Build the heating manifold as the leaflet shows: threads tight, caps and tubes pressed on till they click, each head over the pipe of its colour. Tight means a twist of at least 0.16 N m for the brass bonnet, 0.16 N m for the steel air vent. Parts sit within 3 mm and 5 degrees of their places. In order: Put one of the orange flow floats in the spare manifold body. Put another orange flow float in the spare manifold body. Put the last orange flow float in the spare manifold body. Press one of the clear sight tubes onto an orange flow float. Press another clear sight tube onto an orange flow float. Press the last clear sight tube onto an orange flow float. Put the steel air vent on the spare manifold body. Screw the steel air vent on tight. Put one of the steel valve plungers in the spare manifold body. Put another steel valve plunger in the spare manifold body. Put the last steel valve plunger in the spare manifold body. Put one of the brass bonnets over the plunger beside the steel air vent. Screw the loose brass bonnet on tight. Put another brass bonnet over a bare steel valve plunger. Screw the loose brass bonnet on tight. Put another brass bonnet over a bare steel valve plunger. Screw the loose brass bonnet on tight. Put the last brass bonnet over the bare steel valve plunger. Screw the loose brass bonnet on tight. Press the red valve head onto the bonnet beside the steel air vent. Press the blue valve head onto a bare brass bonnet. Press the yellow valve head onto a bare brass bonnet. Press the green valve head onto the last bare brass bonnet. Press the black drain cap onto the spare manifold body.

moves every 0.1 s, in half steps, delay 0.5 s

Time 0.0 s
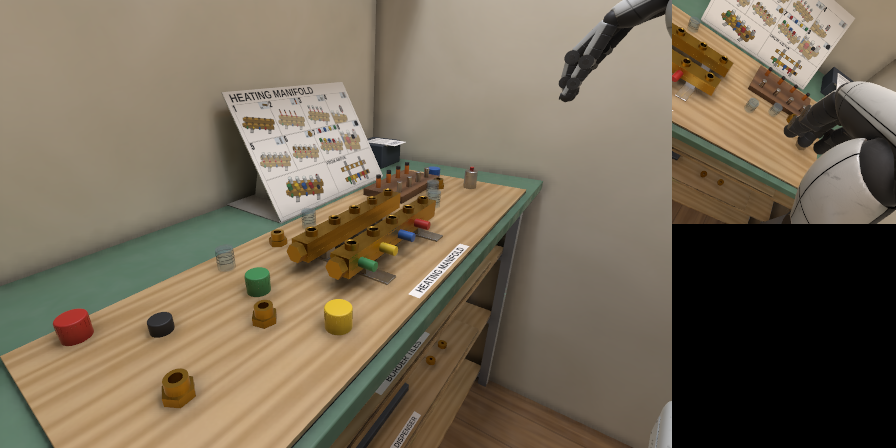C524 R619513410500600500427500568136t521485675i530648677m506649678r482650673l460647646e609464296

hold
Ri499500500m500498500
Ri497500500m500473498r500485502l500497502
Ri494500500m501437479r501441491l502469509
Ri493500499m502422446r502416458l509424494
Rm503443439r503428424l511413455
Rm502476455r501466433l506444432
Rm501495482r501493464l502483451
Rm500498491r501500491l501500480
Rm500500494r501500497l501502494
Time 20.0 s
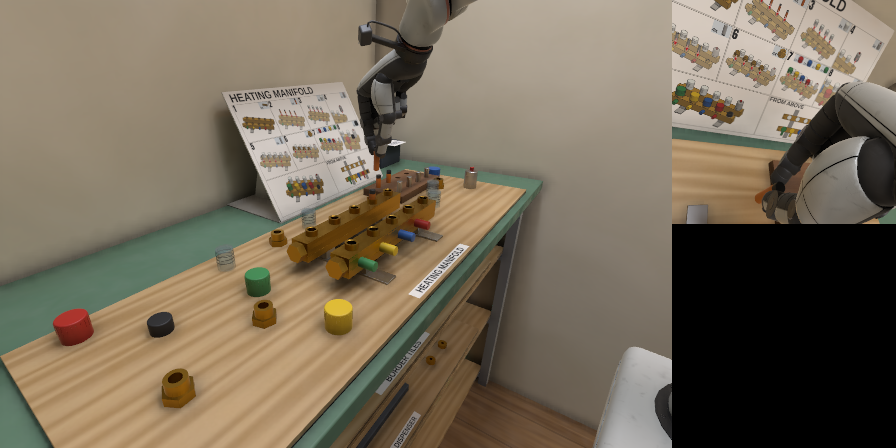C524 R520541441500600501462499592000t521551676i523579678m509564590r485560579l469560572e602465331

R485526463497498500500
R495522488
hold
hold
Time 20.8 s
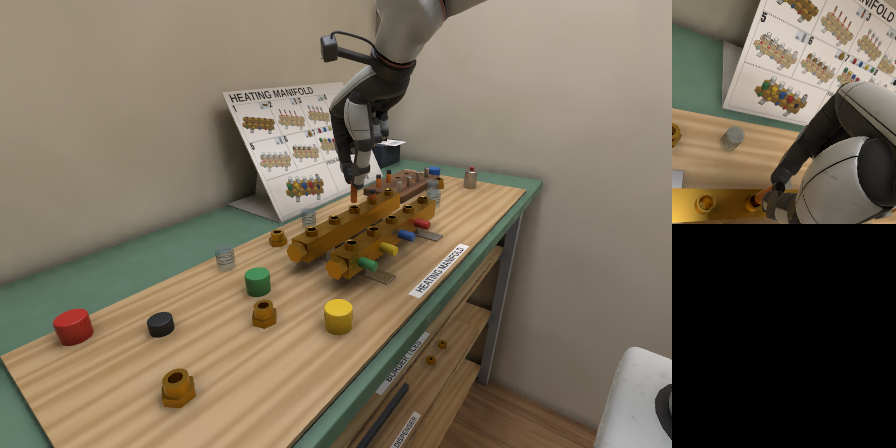C524 R508547410500600501460499592000t522551676i523579678m509564590r485560579l469560572e608464321

hold
hold
hold
R501500501
R503502503
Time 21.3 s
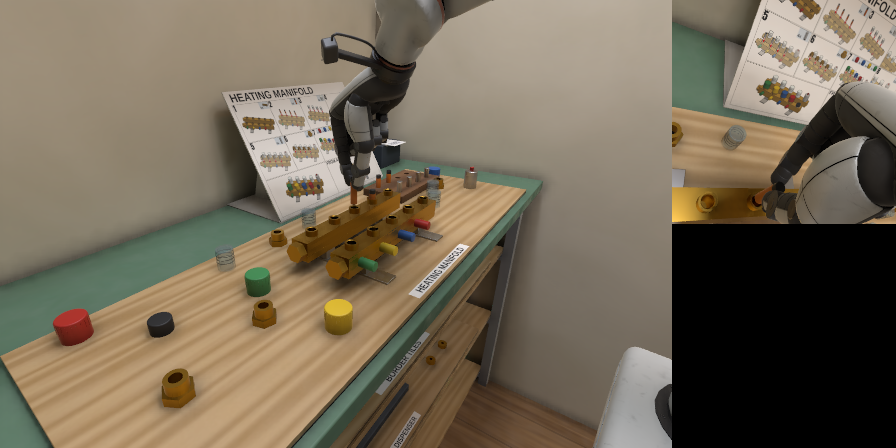C524 R508547410500600500460500592000t522551676i523579678m509564590r485560579l469560572e608464321

R503506503
R504506501
R503508500
R503506500
R501508499
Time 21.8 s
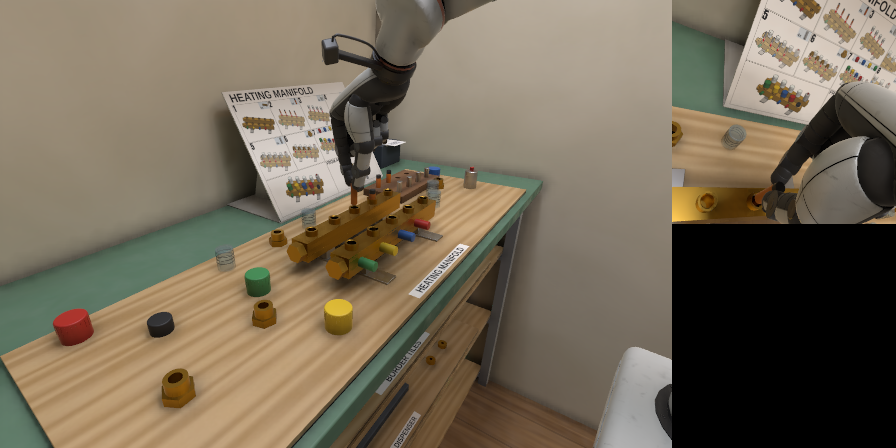C524 R508547410500600500460500592000t522551676i523579678m509564590r485560579l469560572e608464321

R501508499
R501510499
R503510500
R500508500
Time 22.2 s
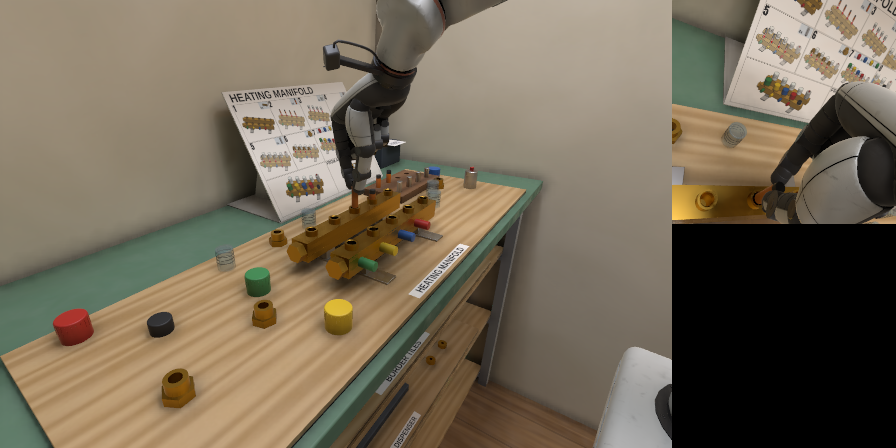C524 R508549410500600500460500592000t522551676i523579678m509564590r485560579l469560572e608464322

R500508500
R500508500
R501510499
R503510500
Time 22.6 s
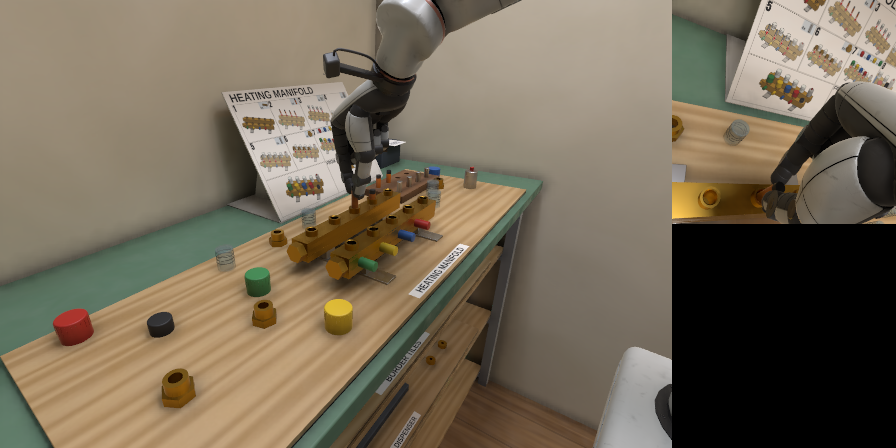C524 R508551410500600500460500592000t522551676i523579678m509564590r485560579l469560572e607464322

R503508500
R503508500
R501510499
R501510499
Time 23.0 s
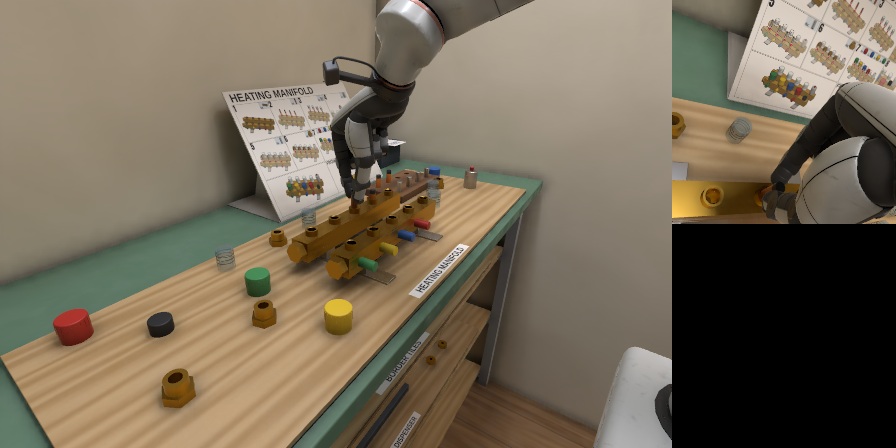C524 R508553410500600500460500592000t522551676i523579678m509564590r485560579l469560572e607464322

R503508500
R503504500
hold
hold
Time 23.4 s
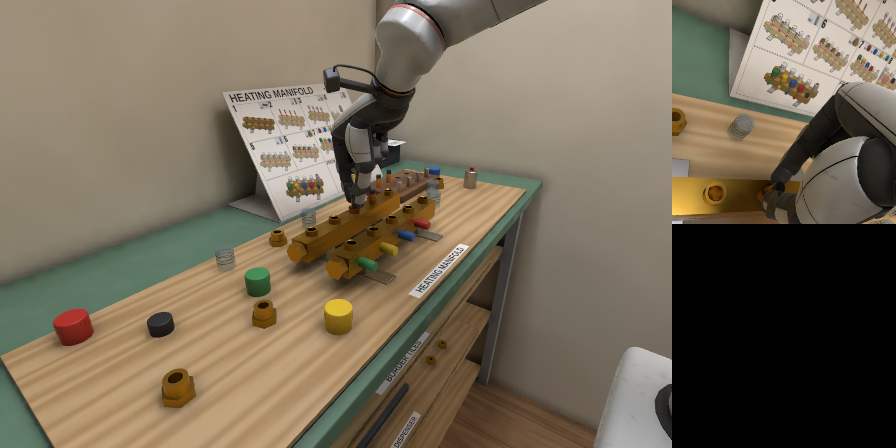C524 R508556410500600500460500592000t522551676i523579678m509564590r485560579l469560572e606464322

R503502500499498499500t501507498i501493498
R503498500t501500500i500499500
R501498501500498500500t500499500i500501500
R500496500t500498500i500501500
R501492499t500498500i500502500
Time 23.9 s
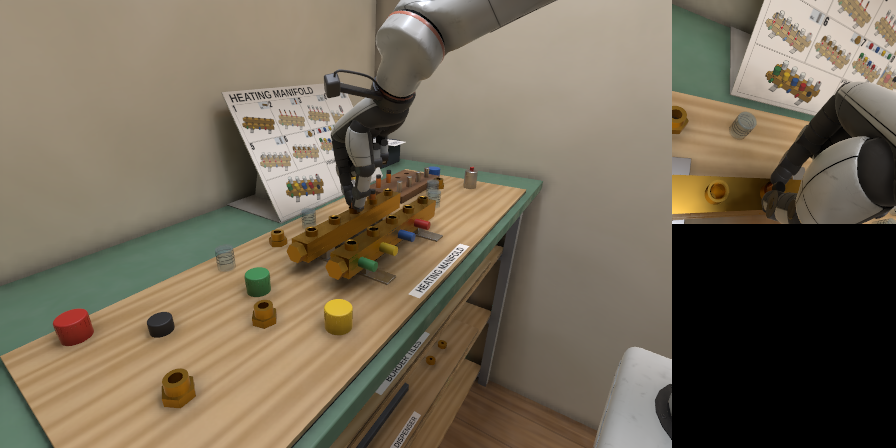C524 R508557410500600500460500592000t522551676i523579678m509564590r485560579l469560572e606464323

R503486500t500498500i500503500
R501474501t500495500i499508500m500498504r500500504l501497503
R503464508t500498500i499504500m500499505r500498505l500498504
R514464539t500496500i499506500m500498510r501496506l501497508
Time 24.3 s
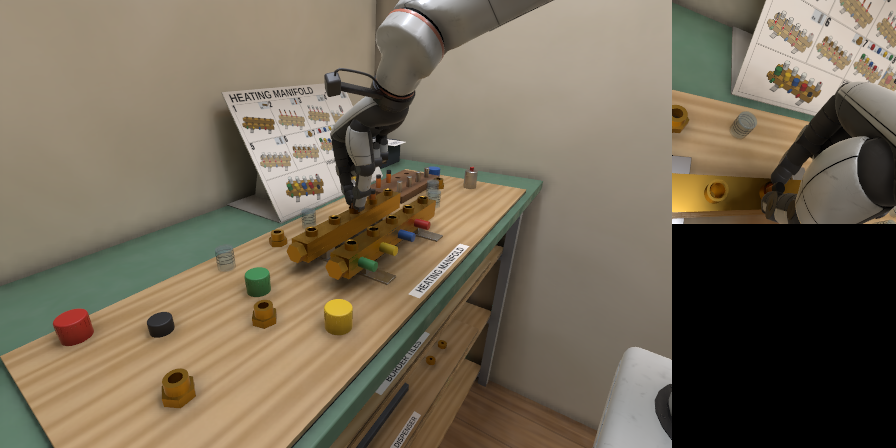C524 R508557410500600500459500591001t522549676i523580678m509564590r485560579l469560572e606464323

R527474572t500498500m500499506r500498507l501500505
R534488592l501500503
R535496599m499500503r500500506l501500502
R535498599r500500503l500500502
